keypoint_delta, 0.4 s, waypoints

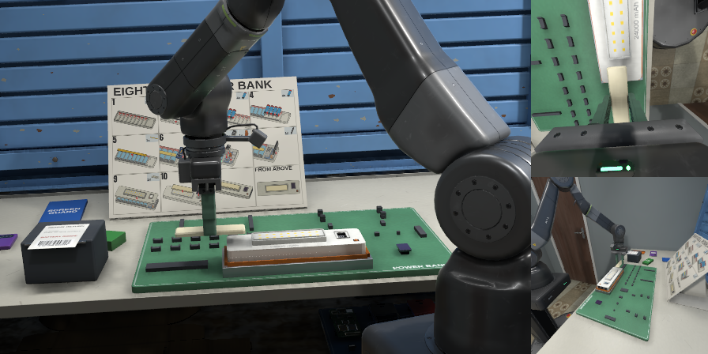R -108 389 1159, 0 100 0, 6 0 -100, 31. Camera 476, -1 26 97, 100 4 0

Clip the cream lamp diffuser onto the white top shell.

R598499501501499489499500514
